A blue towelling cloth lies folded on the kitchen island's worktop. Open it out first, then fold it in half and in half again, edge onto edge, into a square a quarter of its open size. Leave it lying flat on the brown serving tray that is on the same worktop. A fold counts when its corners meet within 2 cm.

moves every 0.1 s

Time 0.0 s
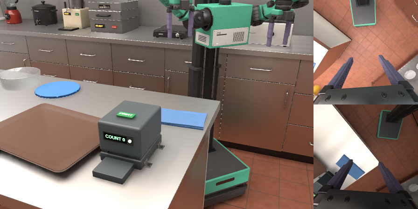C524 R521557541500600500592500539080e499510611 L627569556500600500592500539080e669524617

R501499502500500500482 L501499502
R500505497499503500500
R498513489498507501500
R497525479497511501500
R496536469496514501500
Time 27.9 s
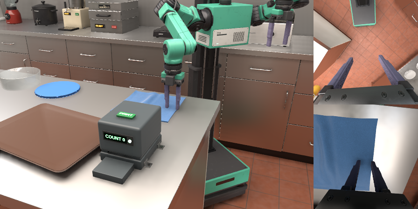C524 R513620508500600500592499461032e509532577 L628569556500600500592500539080e669524617

hold
R500502502500500500492
R500502501500500500492
R500501501500500500492
R500501502500500500493
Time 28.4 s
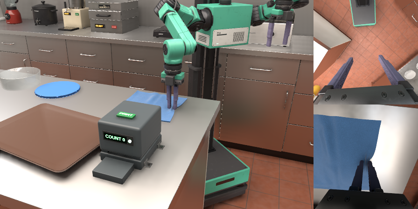C524 R513620508500600500592500461013e509532577 L627569556500600500592500539080e669524617

R500502502500500500495
R500502502500500500496
R500501502500500500497
hold
hold
hold
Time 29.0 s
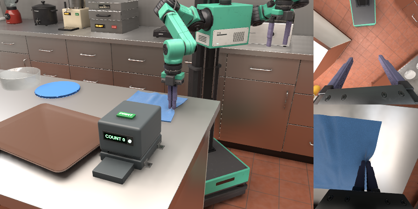C524 R513620508500600499592499461004e509532577 L627569556500600500592500539080e669524617

R500501502500500500497
hold
hold
hold
R495492503
R490482504
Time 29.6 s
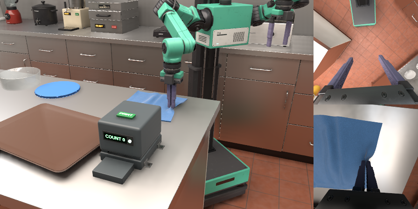C524 R511618508500600499592499461004e508532578 L627569556500600500592500539080e669524617

R483473506
R476467507
R472466508
R469470509501500501500
R466479510e495498506
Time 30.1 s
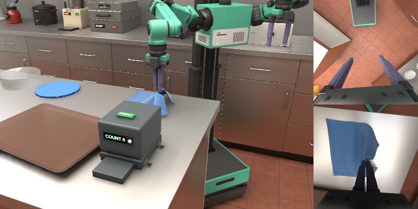C524 R497603511501600499592499462004e502530585 L627569556500600500592500539080e669524617

R463490512
R464507514
R468521514
R471527513
R474527512
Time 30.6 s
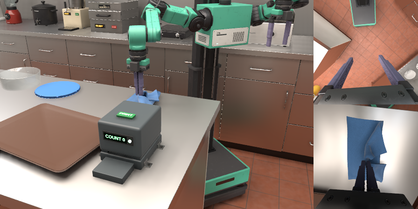C524 R478611518501600500592499461004e496535589 L627569556500600500592500539080e669524617

R481523511
R488516508500500501520
R494507505
hold
R501499502
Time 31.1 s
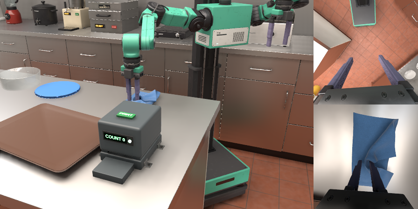C524 R474617520500600500592500461024e495540590 L627569556500600500592500539080e669524617

R499499503
R489497507
R480493510500503500492
R484478509500515500500e501491500
R497466503500528500492
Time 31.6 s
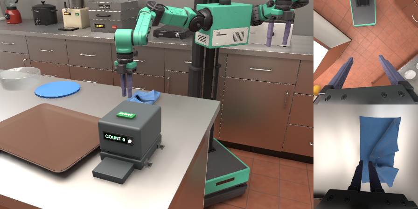C524 R467611522500600500585500447016e494538591 L627569556500600500592500539080e669524617

R522474491500537500493
R543491482501540500500
R542501483501533500500
R530504488500522500500
R515502495499511500500
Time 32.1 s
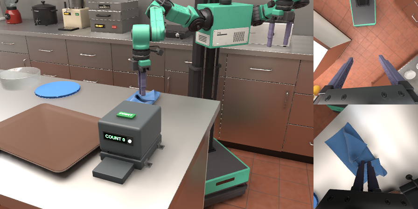C524 R484608514500600501543501410008e500532585 L628569556500600500592500539080e669524617

hold
R500498503499500499503
R501499502500499500503
R501499501500500500503
R501499501500500500496
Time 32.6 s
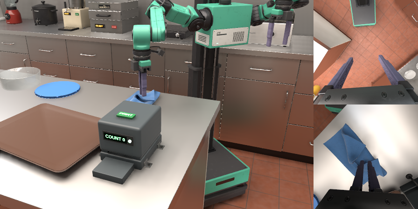C524 R484608514500600501542500409011e501532585 L627569556500600500592500539080e669524617

hold
hold
hold
hold
hold
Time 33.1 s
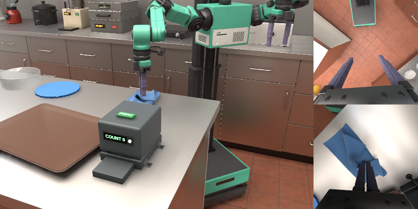C524 R484608514500600501542501409004e501532585 L627569556500600500592500539080e669524617

R503507504495499506500e496490510
R506515506491498511500e493483518
R506519507492498509500e495490512
R503518504494499506500
R495511494495500505500
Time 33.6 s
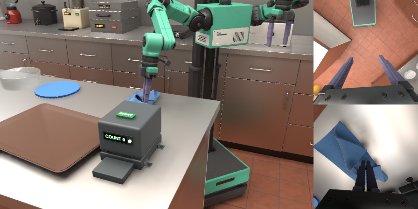C524 R485617515486598489545496411004e499527590 L627569557500600500592500539080e669524617

R488503485496500505500
R482498482495500506500
R477494483494500507500
R474491487494500508500
R472491490493500508500e503500497
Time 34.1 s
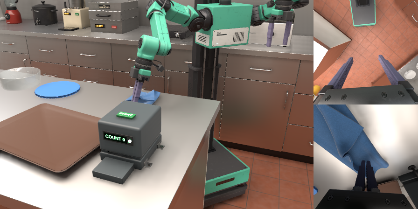C524 R473616505474594480545494411004e500531587 L627569556500600500592500539080e669524617

R471493491493500508500
R470496491494500508500
R470500491494500508500
R470502491493500508500
R471503492494500507500
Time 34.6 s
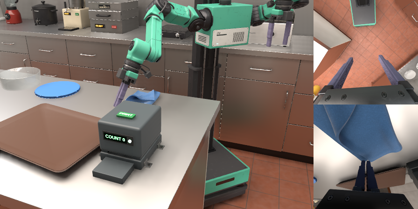C524 R456616500461587470546490412004e500534585 L627569556500600500592500539080e669524617

R474500494495500506500
R483490497
R496479501e500493502
R517474510502502496500e501480508
R536474521505505490500e500474513
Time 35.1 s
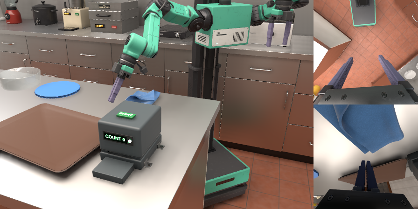C524 R455608500461587469544489411004e500532586 L627569556500600500592500539080e669524617

R547480527509508483500e499482511
R551488529513509478500e499495504
R551500527515509477500e501504496
R548508525515509478500
R538509521512506483500
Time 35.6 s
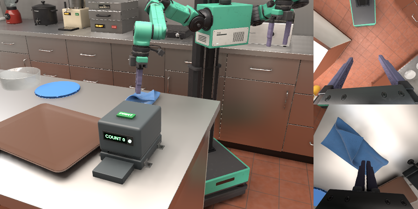C524 R481606513493600494526496404004e499528589 L627569556500600500592500539080e669524617

R526507516508503490500
R514503510504502495500
hold
hold
hold
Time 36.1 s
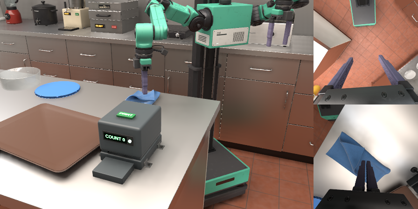C524 R485607516500600499524500403004e499530588 L627569556500600500592500539080e669524617

R501509503505500501500
R501519504508499501500
R501524504507499501500
R501521504505499501500
R500511513
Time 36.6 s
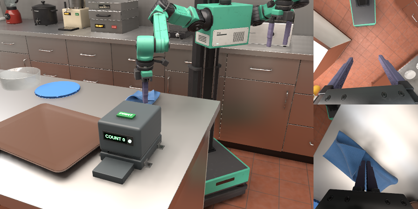C524 R486618517498599511525511404004e504535580 L627569556500600500592500539080e669524617

R501501523500500501497e485492518
R501496529e483488524
R499494532e487484525
R495493532500500499506e493480522
R491492532
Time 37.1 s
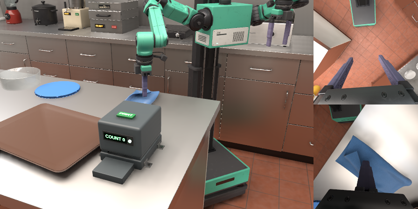C524 R484616533498600510525510404000e497527593 L627569556500600500592500539080e669524617

R489494532
R488497532
R488499531
R489502531
R490504530
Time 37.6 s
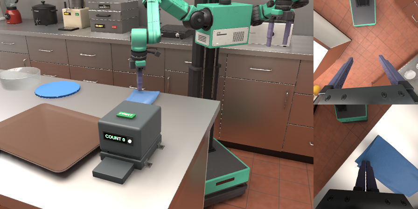C524 R478616549498600510525510404002e497517603 L627569556500600500592500539080e669524617

R490502527
R492491517
R493480504
R492478480499496501500
R491481458496490501523e496516482
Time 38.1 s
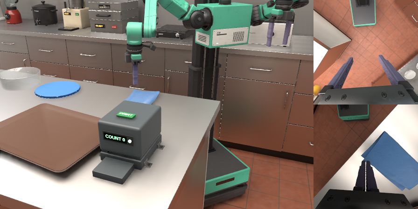C524 R473609548497600508530509405002e497515607 L627569557500600500592500539080e669524617

R491486446493480502500
R491491442489471504500
R491495442486466507500
R491499443484464509500
R492505444485465510500e495530484
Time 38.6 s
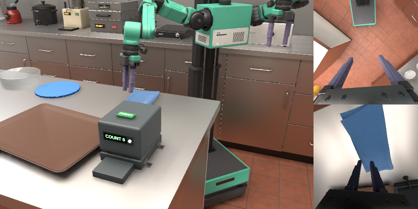C524 R468607517489598483577497436025e493528598 L627569556500600500592500539080e669524617

R494510446487469511500e498535482
R495510458490479509500
R495507473494489505500
R497503487496495503500
R499500497
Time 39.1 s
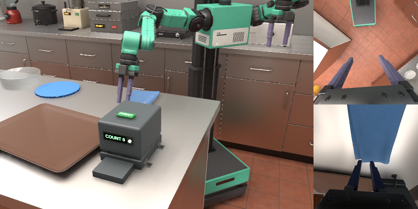C524 R465612500486594469592501460025e493542591 L627569556500600500592500539080e669524617

hold
hold
R501507502501497499500
R501516503503495498500
R501518503503496498500
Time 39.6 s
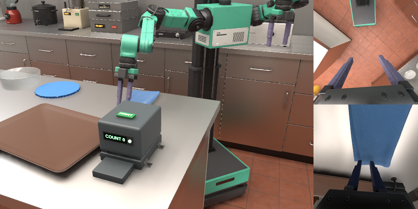C524 R465615500488595470593500464025e495542588 L627569556500600500592500539080e669524617

R501515502
R501507502500499500500
hold
R501500503
hold
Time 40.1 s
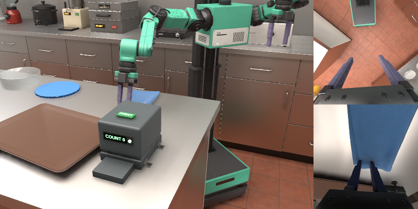C524 R465619500490595470594500466025e496543586 L627569556500600500592500539080e669524617

R501500502501500500492
hold
R501499502500500500492
R501499502500500500492
hold
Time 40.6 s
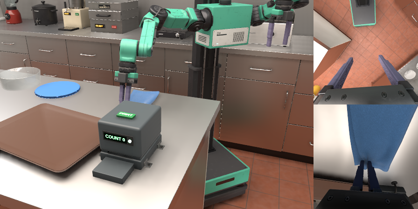C524 R465619500490595471594500466010e497543586 L627569556500600500592500539080e669524617

R500500503500500500496
hold
R500499502500500500497
hold
hold
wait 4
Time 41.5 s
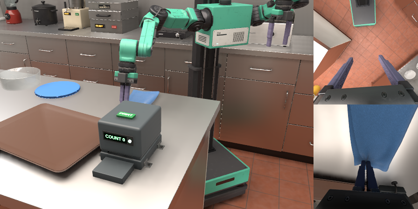C524 R465619500490595471594499466004e497543585 L627569556500600500592500539080e669524617

R500496504
R500493505
R499492508
R499494509
hold
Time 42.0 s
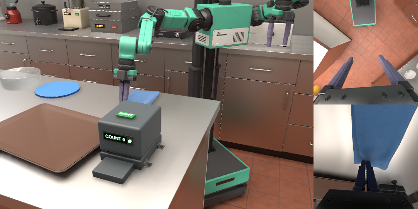C524 R464617502490595471594499466004e494544589 L627569556500600500592500539080e669524617

R501498504
hold
hold
hold
hold
R501498503
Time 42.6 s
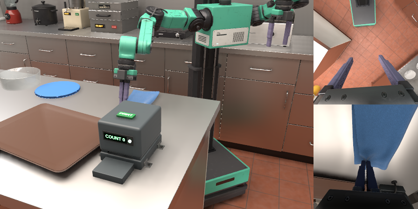C524 R464617502490595471594500466004e494544590 L627569556500600500592500539080e669524617

R501498504
hold
hold
R499499503500500500520
R497500504
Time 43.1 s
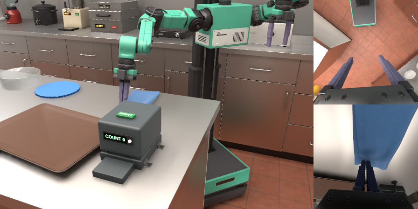C524 R464617503490595471594500466012e493544590 L627569556500600500592500539080e669524617

R496499505
R495498505
R496493505
R500489506500499500500
R505486509500496501500e489534516 Le499500499
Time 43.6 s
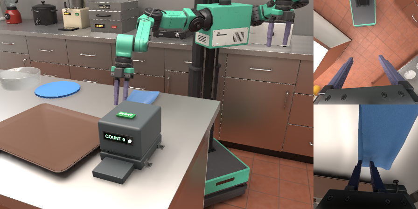C524 R462615504490595471594499466024e492546592 L627569556500600500592500539080e669524617

R505483515500494501500e490551518
R502483525501487503500e496549518
R507486532502476505500
R510489537504467506500
R511492539506461507500e498516520
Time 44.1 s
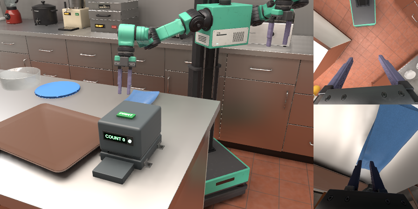C524 R465607517495595471600506502024e490571603 L627569556500600500592500539080e669524617

R512496539508457507500e497508518
R512501539510456506500
R513504538511456506500
R513507537512457505500e496499514
R512508534513462504500e491486515
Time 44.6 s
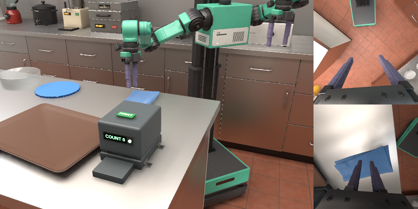C524 R472608537501599486566510575024e488575613 L627569556500600500592500539080e669524617

R511507530512467503500e492485512
R509504523509476502500
R506503516505488501500
R503502509502496500500
R501500505
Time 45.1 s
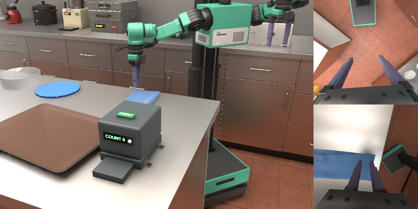C524 R476611547500600500535500594024e487573618 L627569556500600500592500539080e669524617

hold
R501499501500500500500
R501499501500500500503
R500505501
R499514501
R498518501
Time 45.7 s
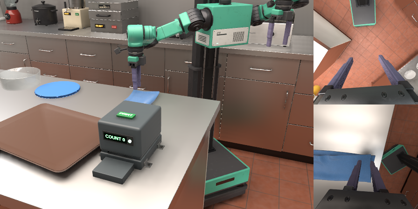C524 R475614547500600500535500594027e487573619 L627569556500600500592500539080e669524617

R499518501500500501500
R500512501
R501504501
R501501501500500500497
hold
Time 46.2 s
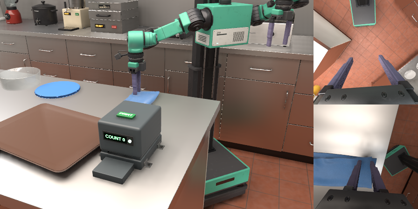C524 R475619547500600500535500594027e487574620 L628569556500600500592500539080e669524617

hold
R500501502500500500492
hold
R500501502500500500493
hold
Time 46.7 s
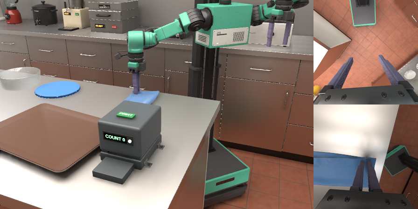C524 R475620547499600500535500594010e487574620 L627569556500600500592500539080e669524617

R500501502500500500496
hold
R501501502500500499497
hold
R500501502501500500500
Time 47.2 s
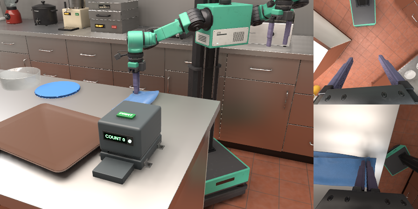C524 R475620547500600499535501594004e487574620 L627569556500600500592500539080e669524617

hold
hold
hold
R500500502
R501493502
R501485503
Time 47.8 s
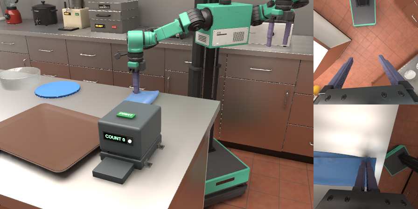C524 R475619547500600500535500594004e487574619 L627569556500600500592500539080e669524617

R501480503
R501480504
R502491508
R502503512
R500512509
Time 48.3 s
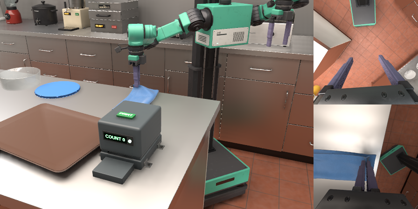C524 R476613550500600500535500594004e487575621 L627569556500600500592500539080e669524617

R500515505e500501507
R500509502
hold
R501499501
R501499502
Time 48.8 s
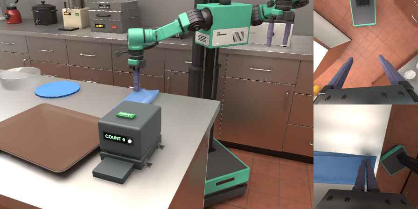C524 R475617551500600500535500594004e487575623 L627569556500600500592500539080e669524617

R501499502500500500520
R501499503
R501499505
R502499507
R503498508
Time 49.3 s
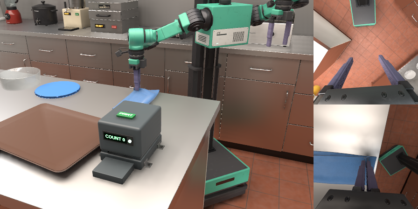C524 R476617553500600500534500594009e488576624 L627569556500600500592500539080e669524617

R503492506
R504485503500500500514
R511483497
R518485491
R519491491
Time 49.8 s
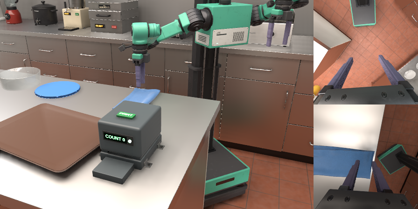C524 R481611552500600500534500594038e487575622 L627569556500600500592500539080e669524617

R514497493
R508499497
hold
hold
hold
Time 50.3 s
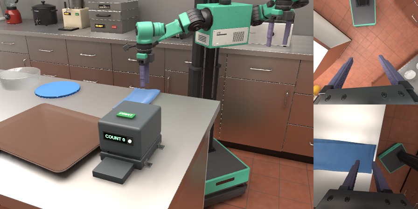C524 R484611550500600501534500594038e487575620 L627569556500600500592500539080e669524617

hold
hold
R501499500
R501500499
hold
R500499501
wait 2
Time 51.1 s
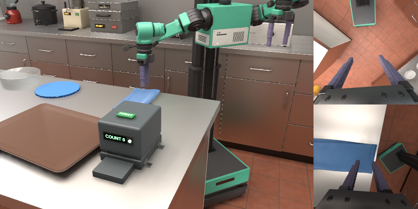C524 R484611549500600500535500594038e487574620 L627569556500600500592500539080e669524617

R502504503499500500500
R503510504
R502516504
R501518503
R501515503500501500500
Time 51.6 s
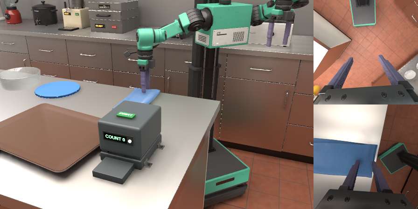C524 R485618550500600500535500594038e488576623 L627569556500600500592500539080e669524617

R501510502
R501505501
hold
hold
R500502501500500500492
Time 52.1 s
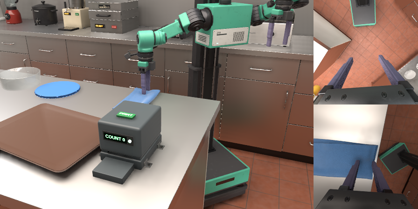C524 R485620550500600499535501594038e488577623 L627569556500600500592500539080e669524617

hold
R500502502500500499492
hold
R500502502501500500492
hold
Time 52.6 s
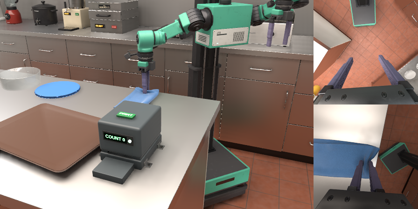C524 R485620550500600499535501594017e488577623 L627569556500600500592500539080e669524617

R501502502500500500493
hold
R500502502501500500495
hold
hold
hold
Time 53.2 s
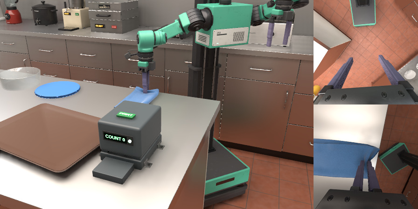C524 R485620550499600499535501594009e488577623 L628569556500600500592500539080e669524617

R500502502500500499496
hold
hold
R499492497500500501500
R497481491499500501500e496490489
